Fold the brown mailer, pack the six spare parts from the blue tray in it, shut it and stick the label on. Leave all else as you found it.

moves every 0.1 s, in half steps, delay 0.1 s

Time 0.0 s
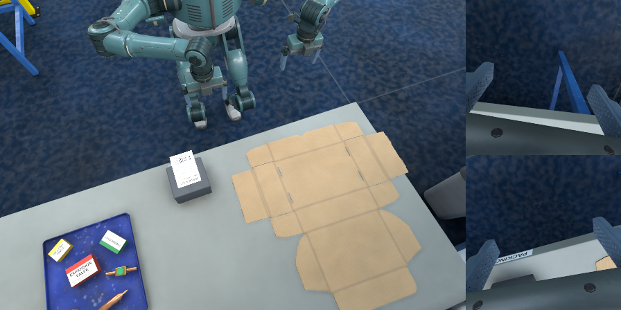C565 R473686388500600500597500525110e403641412 L555690431500600499597500526109e598648493

hold
R500496500 L500496500
R500486500e500486500 L500486500e500486500
R500470500e500470500 L500470500e500470500
R500458500e500458500 L500458500e500458500
R500448500e501454502 L500450500e500454500
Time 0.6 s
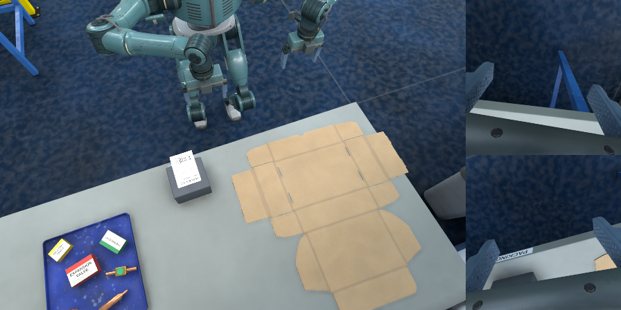C565 R473682388500600500597500525110e403638412 L555687431500600499597500526109e598645493

R500448500e503454501 L500448500e499456498
R500454500e500458500 L500454500e499458498
R500460500e500458500 L500460500e500458500
R500460500e500458500 L500460500e500458500
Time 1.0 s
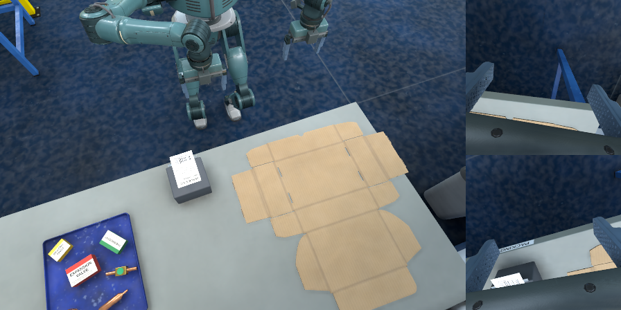C565 R473672388500600500597500525110e403629412 L555676431500600499597500526109e598635492

R500458500e500458500 L500458500e500458500
R500460500e500458500 L500460500e500458500
R500460500e500460500 L500460500e500458500
R500460500e500460500 L500458500e500460500
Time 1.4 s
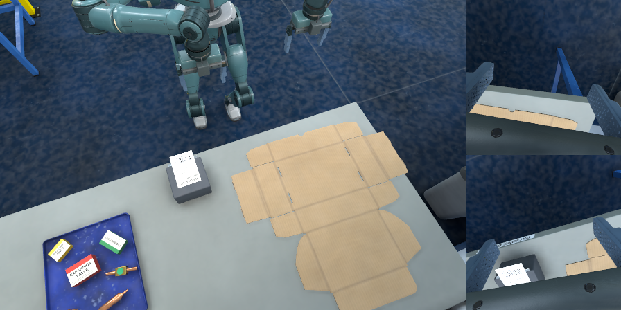C565 R473662388500600500597500525110e403618412 L555667431500600499597500526109e598624492

R500462500e500460500 L500460500e500460500
R500462500e500460500 L500464500e500462500
R500466500e499464498 L500468500e500464500
R500478500e497472499 L500478500e503470501
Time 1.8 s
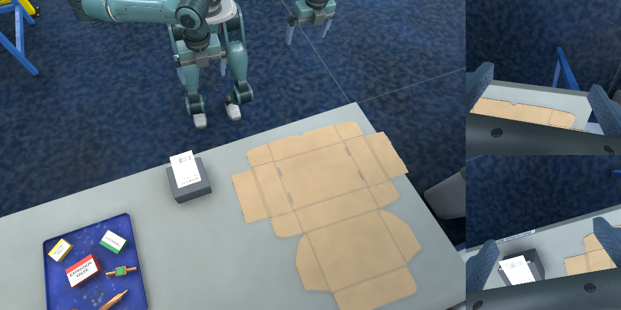C565 R473654388500600500597500525110e403609412 L555659431500600499597500526109e598616492

hold
hold
hold
L500498500
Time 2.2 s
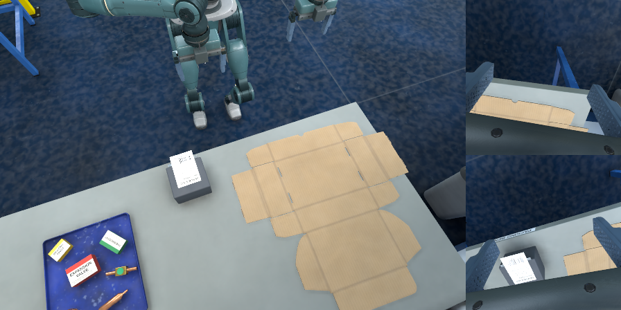C565 R473653388500600500597500525110e403608412 L555657431500600499597500526109e598614493

hold
hold
R503500501502502499500
R506502506503504497500
R513504513506508494500
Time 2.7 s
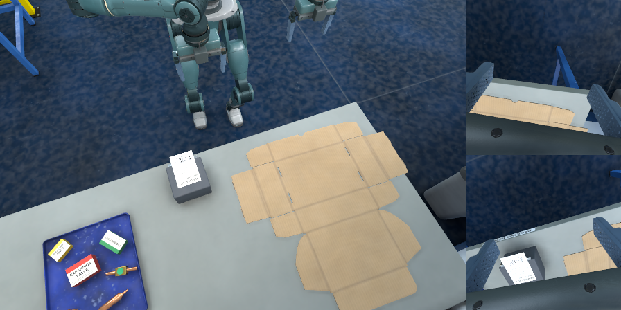C565 R473652388501600501597499524110e403608412 L555657431500600499597500526109e598614493

R518504517511512490500
R524504522515518487500e497506499
R528502529518522484500e496504499
R534500535524526482500e496504499
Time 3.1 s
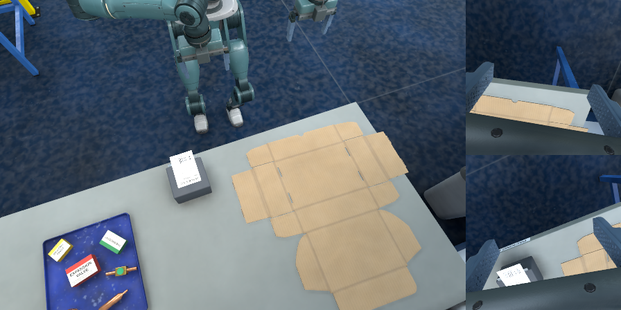C565 R477653391507599507598491516110e403609411 L555657431500600499597500526109e598614493

R540498538530530482500e497508499
R545494540534536481500e497508499
R548488545540540481500e495516497
R551480547546544481500e495516497
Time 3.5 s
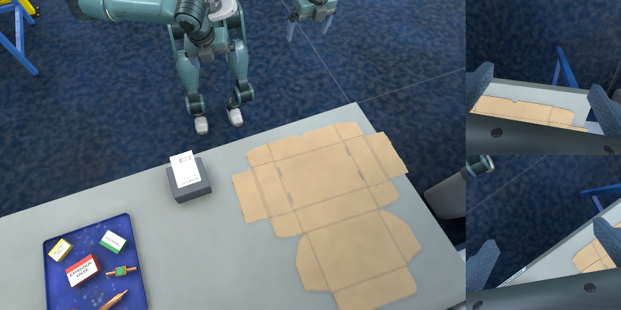C565 R486653400526593525596476487110e402611411 L555657431500600499597500526109e598614493

R555472545553548483500e495516497
R556464543560552485500e495516497
R557452540567554487500e493516498
R557444532575554491500e493520498
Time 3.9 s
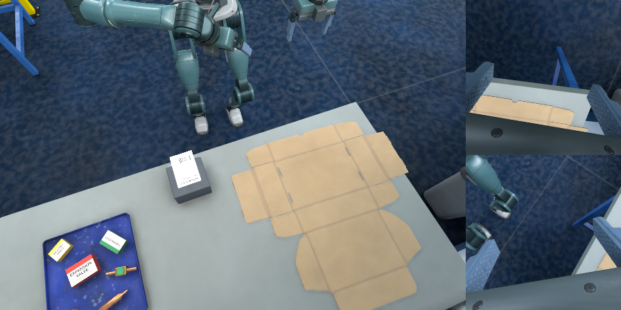C565 R498646409550574546581480445110e401615411 L555657431500600499597500526109e598615492

R555434522582556494500e495520497
R554428510592556498500e491522499
R547422495599554500500e489522499
R541420478608552503500e489524499
